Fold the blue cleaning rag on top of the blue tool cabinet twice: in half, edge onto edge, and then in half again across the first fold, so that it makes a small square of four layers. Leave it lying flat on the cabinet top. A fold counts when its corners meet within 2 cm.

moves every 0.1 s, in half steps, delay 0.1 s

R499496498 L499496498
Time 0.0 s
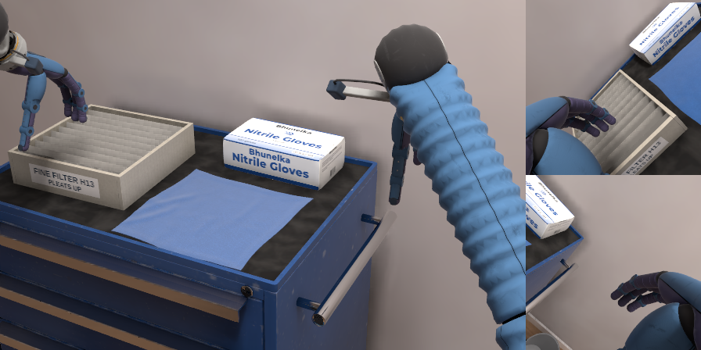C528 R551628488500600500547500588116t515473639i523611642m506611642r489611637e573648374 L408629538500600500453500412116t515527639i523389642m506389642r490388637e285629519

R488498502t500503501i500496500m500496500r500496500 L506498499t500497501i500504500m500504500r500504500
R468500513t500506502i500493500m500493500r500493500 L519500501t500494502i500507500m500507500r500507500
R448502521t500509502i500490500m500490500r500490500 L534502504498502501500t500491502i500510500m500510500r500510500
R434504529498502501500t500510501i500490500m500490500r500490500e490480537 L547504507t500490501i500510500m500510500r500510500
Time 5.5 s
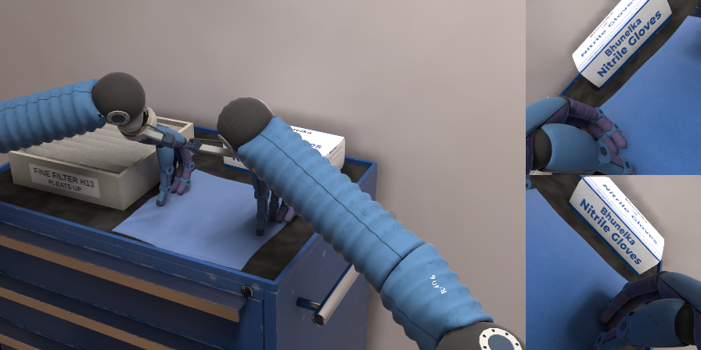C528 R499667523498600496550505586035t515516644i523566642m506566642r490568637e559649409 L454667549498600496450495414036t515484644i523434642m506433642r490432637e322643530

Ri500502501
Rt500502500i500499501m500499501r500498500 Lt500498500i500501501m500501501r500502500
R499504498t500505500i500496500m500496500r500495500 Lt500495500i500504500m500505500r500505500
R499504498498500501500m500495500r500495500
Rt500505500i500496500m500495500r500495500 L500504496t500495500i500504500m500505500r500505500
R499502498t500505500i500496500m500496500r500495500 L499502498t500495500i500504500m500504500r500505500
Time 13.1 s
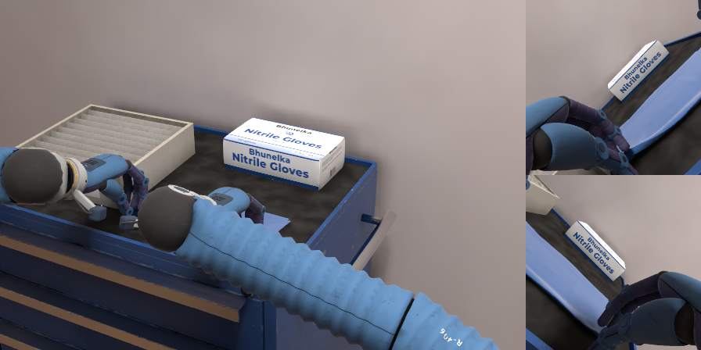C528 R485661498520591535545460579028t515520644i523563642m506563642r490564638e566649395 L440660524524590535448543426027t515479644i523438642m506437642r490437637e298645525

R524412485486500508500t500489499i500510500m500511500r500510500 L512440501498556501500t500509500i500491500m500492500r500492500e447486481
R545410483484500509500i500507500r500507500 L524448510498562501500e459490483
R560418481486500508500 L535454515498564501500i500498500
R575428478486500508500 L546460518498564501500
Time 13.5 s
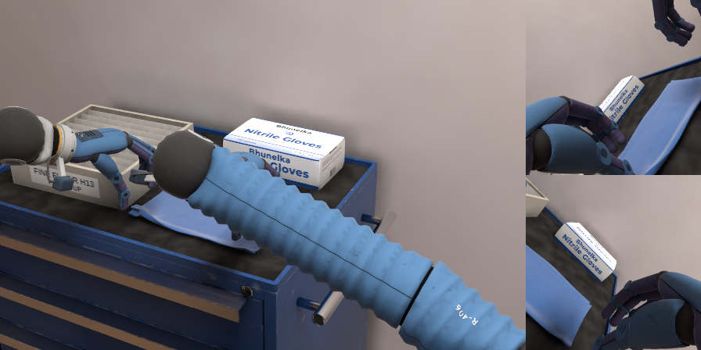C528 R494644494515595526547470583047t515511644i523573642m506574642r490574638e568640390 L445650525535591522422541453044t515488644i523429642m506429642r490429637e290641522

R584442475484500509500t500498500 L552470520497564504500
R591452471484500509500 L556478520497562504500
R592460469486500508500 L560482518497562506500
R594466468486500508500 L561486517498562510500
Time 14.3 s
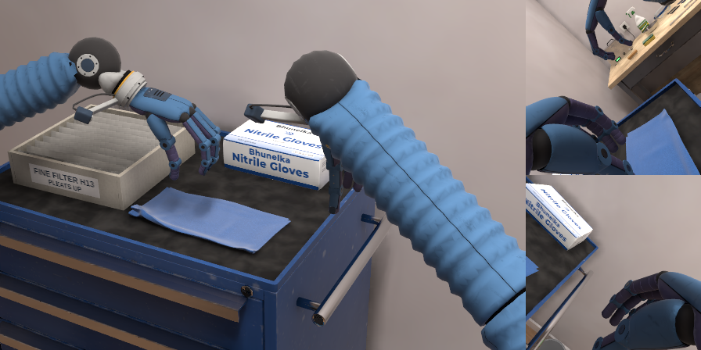C528 R533630480502600503550496587049t515509644i523573642m506574642r490574638e575636365 L469645531523597490411525539044t515488644i523429642m506429642r490429637e322644530

R548490479493500504500 L526496502507534512500e578490506
R522492490496500502500 L510496502504518507500e542490502
R503494496498500501500
R496496500
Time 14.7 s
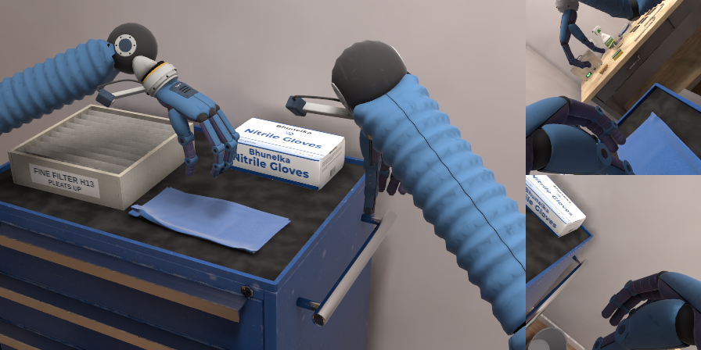C528 R538629478500600500550500587049t515509644i523573642m506574642r490574638e576636362 L471645531518598490416521549044t515488644i523429642m506429642r490429637e332642531

hold
hold
L498496496
hold
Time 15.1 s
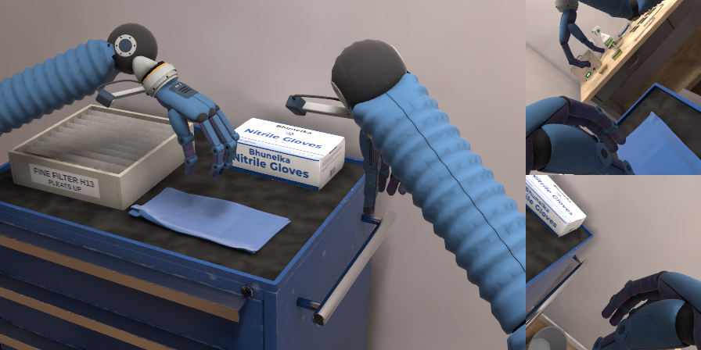C528 R538629478500600500550500587049t515509644i523573642m506574642r490574638e576636361 L472645531518598490415521549044t515488644i523429642m506429642r490429637e332642531

R494496501
hold
hold
hold
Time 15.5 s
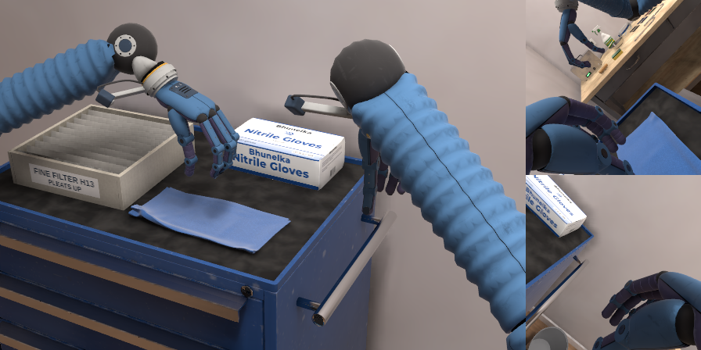C528 R538629478500600500550500587049t515509644i523573642m506574642r490574638e576636362 L471645531518598490415521549044t515488644i523429642m506429642r490429637e332642531

R497496499 L503524496505500509500
L510554493511498517500
L513574491514498522500
L511576494513498525500e530494500
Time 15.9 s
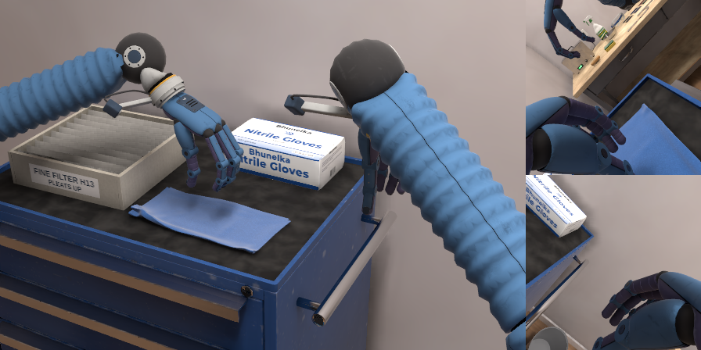C528 R538629478500600500550500587049t515509644i523573642m506574642r490574638e576636362 L473657530506600497413506549044t515488644i523429642m506429642r490429637e335642531

L504562495511500521500
L501542497510500515500
L499522498
hold
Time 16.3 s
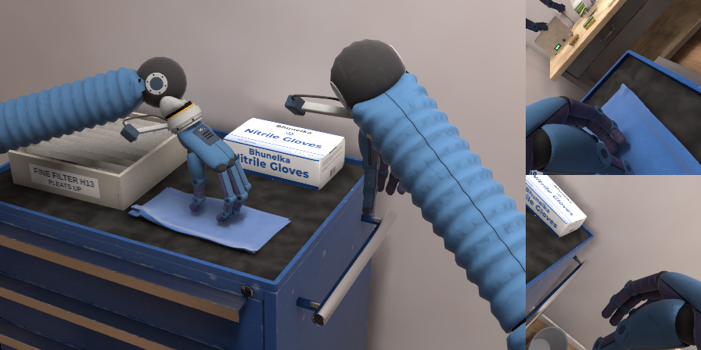C528 R538629478500600500550500587049t515509644i523573642m506574642r490574638e575636362 L473665530496600503413496549044t515488644i523429642m506429642r490429637e338641531

hold
hold
L496500497
L496506497
L496510497
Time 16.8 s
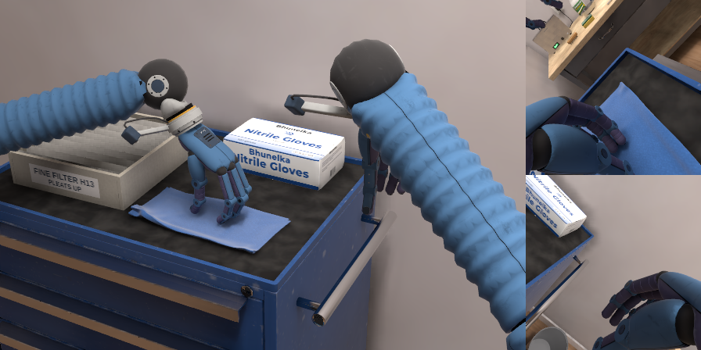C528 R538629478500600500550500587049t515509644i523573642m506574642r490574638e575636362 L473666530497600503413496549044t515488644i523429642m506429642r490429637e338641531

L496508497
hold
hold
Lt501500500i500499501m500499500
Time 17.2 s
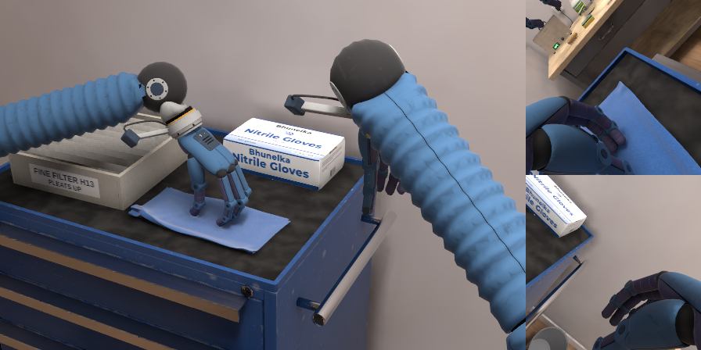C528 R538629478500600500550500587049t515509644i523573642m506574642r490574638e575636362 L473667530497600502413496549044t515489644i523430642m506429642r490429637e338642531

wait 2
Lt500497500i500502500m500503500r500503500
Lt500495500i500504500m500504500r500505500
L497504499m500504500
Lt500495500i500503500m500504500r500505500
Lt500495500i500503500m500504500r500505500
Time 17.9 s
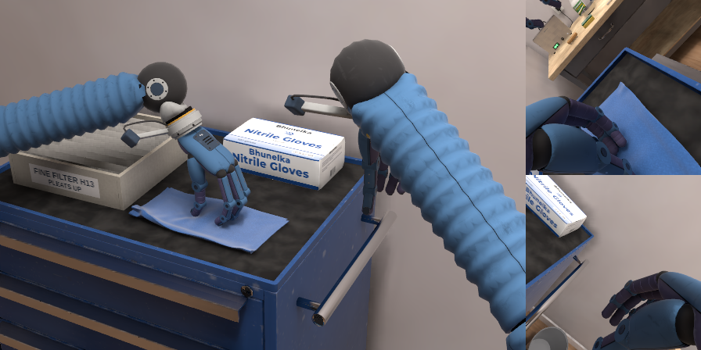C528 R538629478500600500550500587049t515509644i523573642m506574642r490574638e575636362 L473667530497600502413496549037t514485644i523434641m506434642r490433637e338642531

Lt500495500i500503501m500504500r500505500
Lt500495500i500503501m500504500r500505500
L497504499t500495500i500503501m500504501r500505500
Lt501495500i500504500m500504500r500505500
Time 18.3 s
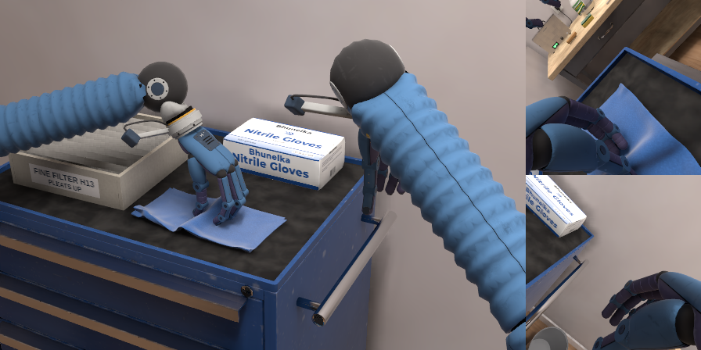C528 R538629478500600500550500587049t515509644i523573642m506574642r490574638e575636362 L473667530497600503413496549026t514480644i523438642m506439642r490441637e338642531

Lt501495500i500504500m500505500r500505500
Lt500495500i500504500m500505500r500505500
Lt500495500i500504500m500505500r500505500
Lt500495500i500504500m500505500r500505500
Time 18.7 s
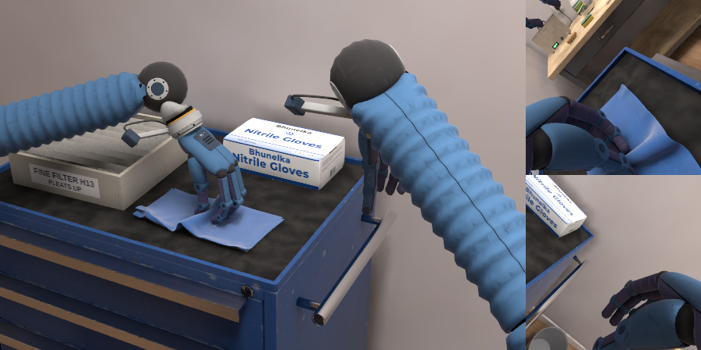C528 R538629478500600500550500587049t515509644i523573642m506574642r490574638e575636362 L473667530497600503413496549017t514477644i523444642m506445642r490447637e338642531

Lt501495500i500504501m500505500r500505500
Lt501495500i500504500m500505500r500505500
Lt501495500i500504500m500505500r500505500
Lt500495500i501505500m500505500r500505500
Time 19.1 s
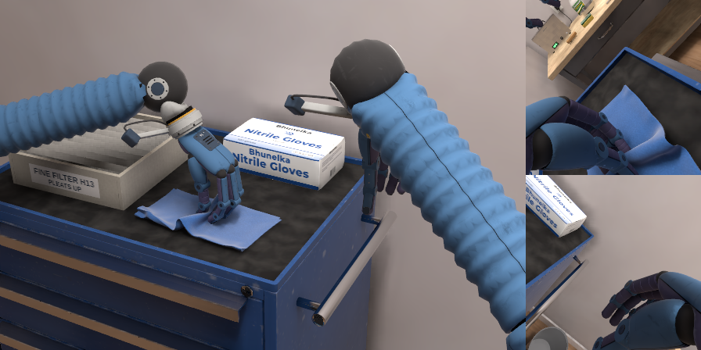C528 R538629478500600500550500587049t515509644i523573642m506574642r490574638e575636362 L473667530496600503413496549008t514474644i523449642m506452642r490454637e338642531

Lt500495500m500505500r500504500
Lt500495500i500505500m500505500r500503500
Lt501500500i500505500m500505500
Li500505500
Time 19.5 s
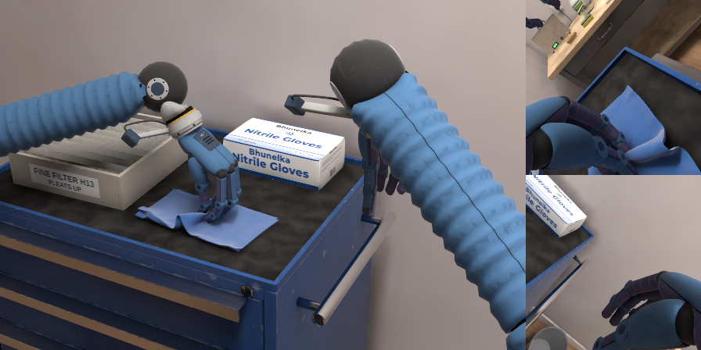C528 R538629478500600500550500587049t515509644i523573642m506574642r490574638e575636362 L473667530497600503413496549003t514473644i523454642m506456643r490458638e338642531

Lt501496500i499501499m500502499
L496506500t501489500i498503498m499503498
Lt501482499i498506496m499505497
Lt501481499i498508496
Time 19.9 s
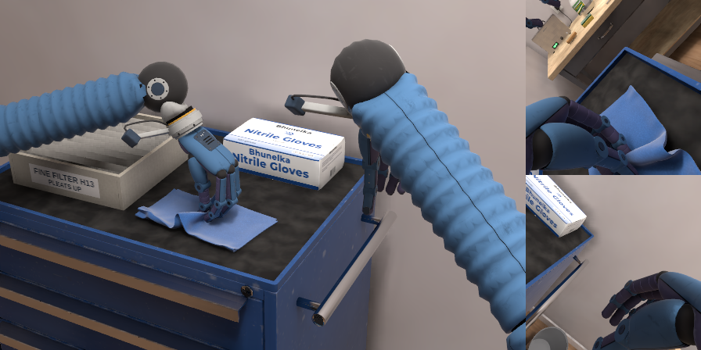C528 R538629478500600500550500587049t515509644i523573642m506574642r490574638e575636362 L473667530497600503413496549002t514473644i523456642m506457643r490458637e338642531

Lm500506497
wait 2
L497482499499500503500
L497458499
L496428500502500504500t502482499
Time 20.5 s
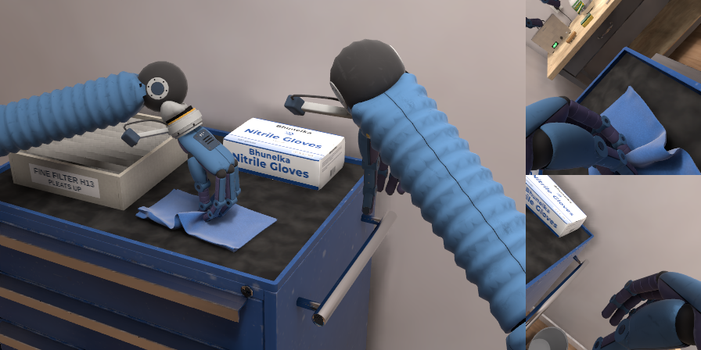C528 R538629479500600500550500587049t515509644i523573642m506574642r490574638e575636362 L473663530495600503413494549000t514472644i523456642m506457643r490458637e340640531

L488412504503500505500e516452496
L481406508503500505500e513446495
L473412512503500505500e509452495
L459426522503500505500e495462496
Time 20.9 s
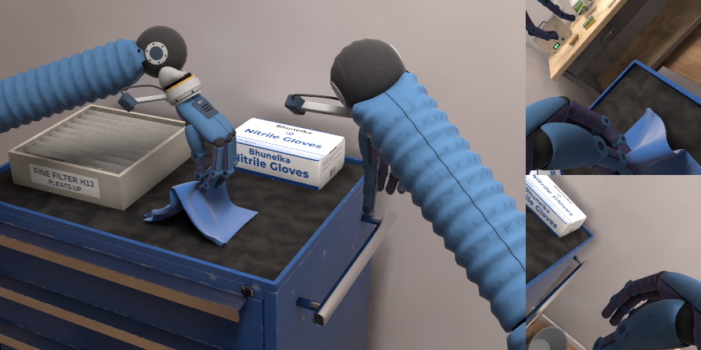C528 R538629478500600500550500587049t515509644i523573642m506574642r490574638e575636362 L470645532491600505413490549000t514472644i523456642m506457643r490458637e341629530

L446440531503500505500
L444460530502500504500
L449482523502500504500
R497498499 L469492514
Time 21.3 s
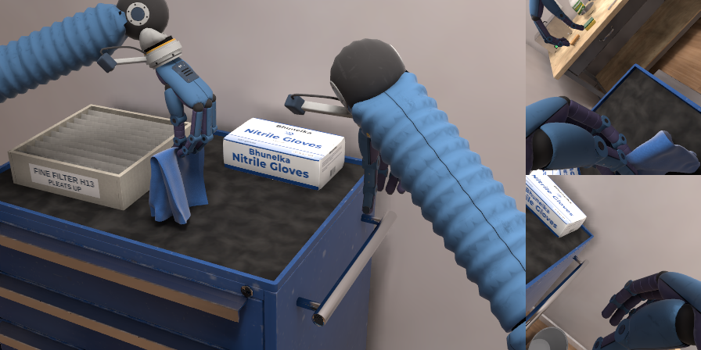C528 R538629478500600500550500587049t515509644i523573642m506574642r490574638e575636362 L459637538488599506414487549000t514472644i523456642m506457643r490458637e335625529

hold
hold
hold
hold
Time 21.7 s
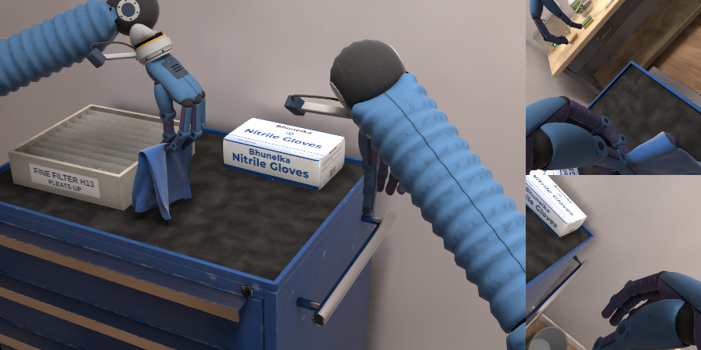C528 R538629478500600500550500587049t515509644i523573642m506574642r490574638e575636362 L458637539488599506414486549000t514472644i523456642m506457643r490458637e334625529

hold
L496498500
L494498501
L493498499
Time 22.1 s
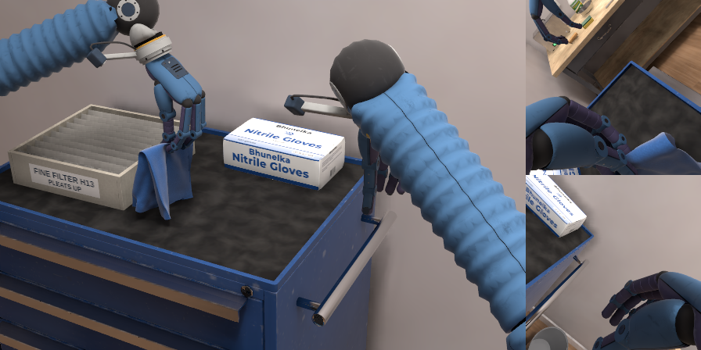C528 R538629479500600500550500587049t515509644i523573642m506574642r490574638e575636362 L458637539488599506414486549000t514472644i523456642m506457643r490458637e334625529

hold
hold
L497496499
hold
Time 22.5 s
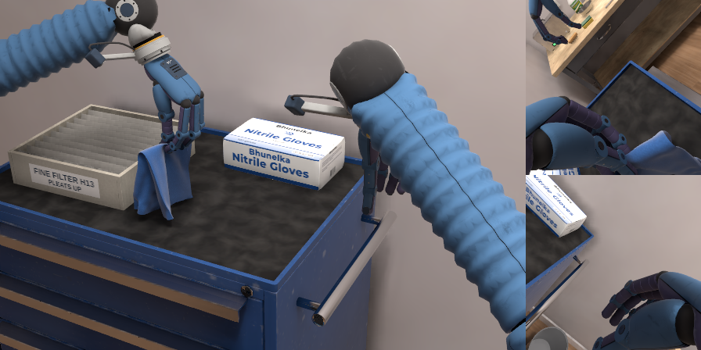C528 R538629478500600500550500587049t515509644i523573642m506574642r490574638e575636362 L458637539488599506414486549000t514472644i523456642m506457643r490458637e334625529

L501498497
L517504489502500504500
L537512476504500507500e547492500
L558522464506500511500e564488497
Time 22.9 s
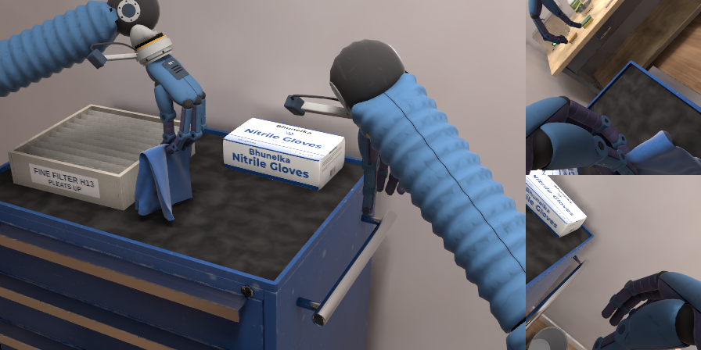C528 R538629478500600500550500587049t515509644i523573642m506574642r490574638e575636362 L460638538486599507414484549000t514472644i523456642m506457643r490458637e338624529

L569530459506500511500e575494496
L572534457507500512500e580496493
L570538458508500511500e584498491
L569544459508500511500e580502489
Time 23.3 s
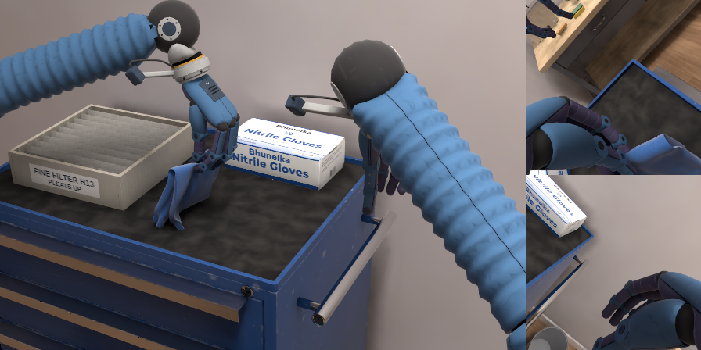C528 R538629479500600500550500587049t515509644i523573642m506574642r490574638e576636362 L475645530477597511416475548000t514472644i523456642m506457643r490458637e354622528

L567546460508500511500e584506487
L567546460507500510500e585504484
L564554459506500511500e584510482
L561544465507500510500
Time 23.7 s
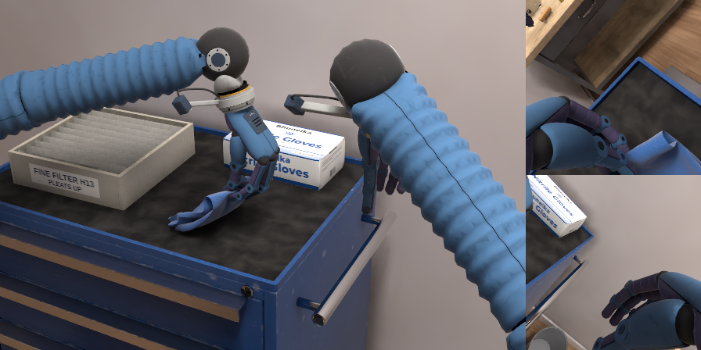C528 R538629478500600500550500587049t515509644i523573642m506574642r490574638e575636362 L489656521469594516418465546000t514472644i523456642m506457643r490458637e370622525

L551538468506500508500
L537532476506500506500
L525520482505500504500
L510506490t501488500i499502498m500501498r500495500
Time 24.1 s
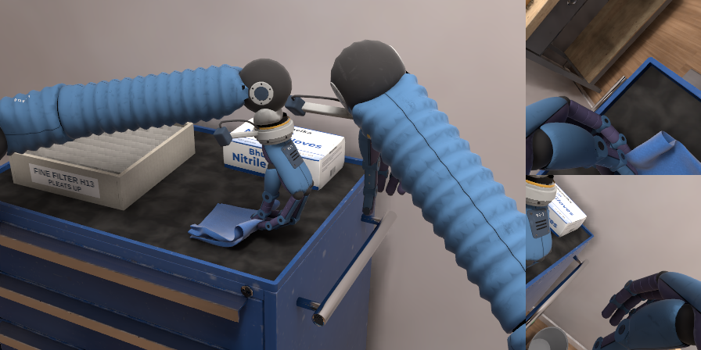C528 R538629478500600500550500587049t515509644i523573642m506574642r490574638e575636362 L500664515463591520421458544000t514472644i523456642m506457643r490458637e381623521

L501500497t501497500i500493500m500491499r500488500
Lt501504500i500487500m500487499r500490499
L497496499t500507500i500487501m500487500r500487500
hold
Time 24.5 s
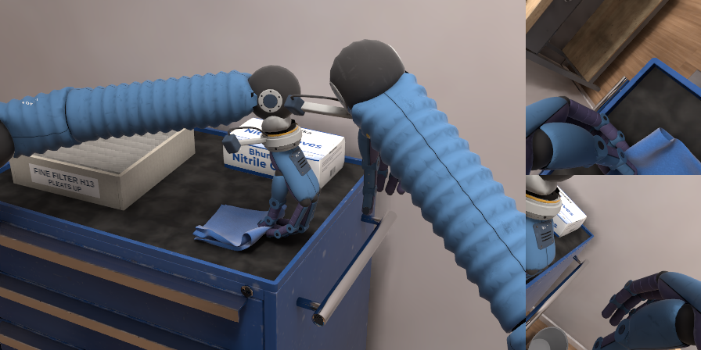C528 R538629478500600500550500587049t515509644i523573642m506574642r490574638e575636362 L500665515463591521421458544015t515474645i523443642m506444642r490446637e381623521

Li500498500m500497500
hold
L499496498
L508496494
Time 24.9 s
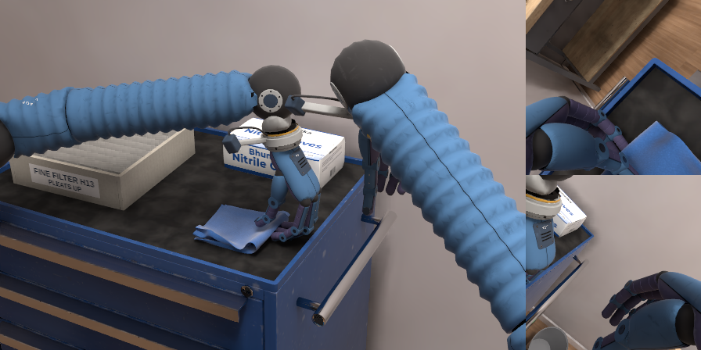C528 R538629478500600500550500587049t515509644i523573642m506574642r490574638e575636362 L501664515463591521421458544021t515476645i523441642m506441642r490440637e382623521

L518496488499500498500
L523496483495500491500
L521492484491500482500t500502500i500498500m500498500r500498500e505516502
L519482492488500477500t500504500i500496500m500496500r500496500
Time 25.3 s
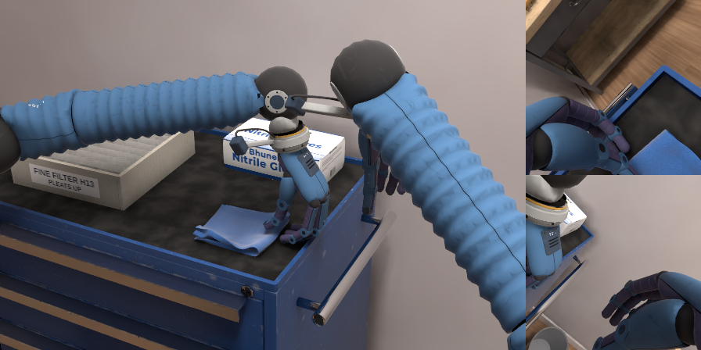C528 R538629479500600500550500587049t515509644i523573642m506574642r490574638e575636362 L506664512470594517418466546022t515477645i523440642m506440642r490439637e383625521

L513472502486500474500t500502500i500498500m500497500r500498500
L498470526484500475500t500504500i500496500m500496500r500496500
L480470552486500474500t500502500i500498500m500498500r500498500
L462482568487500475500t500505500i500495500m500495500r500495500
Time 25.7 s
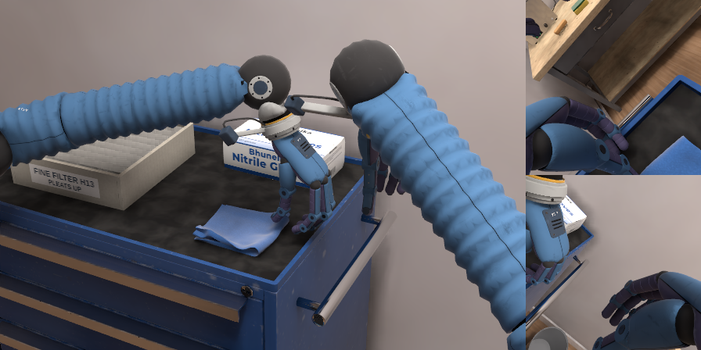C528 R538629478500600500550500587049t515509644i523573642m506574642r490574638e575636362 L506659518488599507414487548031t514481645i523436642m506436642r489435637e376630524

L452502571489500479500t500506499i500494500m500494500r500494500e439548521
L457520555493500488500e451540515
L470530532t500503500e477532508
L486530512e495526503
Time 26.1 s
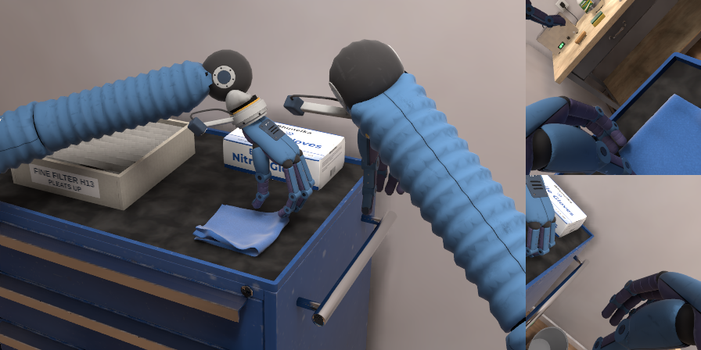C528 R538629478500600500550500587049t515509644i523573642m506574642r490574638e575636362 L499664528496600502413495549041t514486644i523430642m506430642r489429637e365638528

L493524504500500500500e498520501
hold
L495498498t501502500i500498500m500498500r500498500
L494482497t501505499i500495500m500496500r500496500
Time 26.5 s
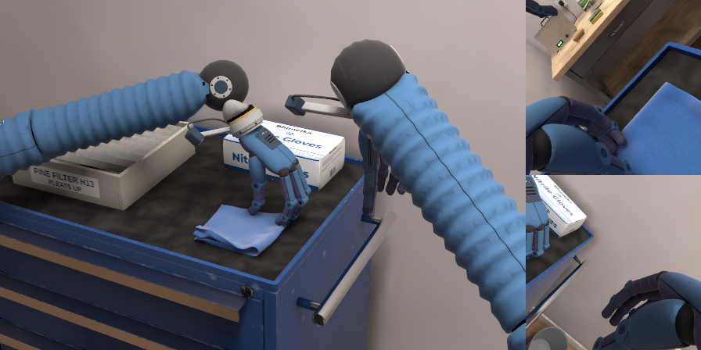C528 R538629478500600500550500587049t515509644i523573642m506574642r490574638e575636362 L499666529496600502413495549043t514487644i523430642m506430642r489429637e364640528

L489462492t501504499i500497500m500498500r500499500
L478454476t500505499i500496500m500496500r500497500
L464460458t500503500i500499500m500498500e475486504
L450474445t499506499i500496500m500495500r500495500e458492507
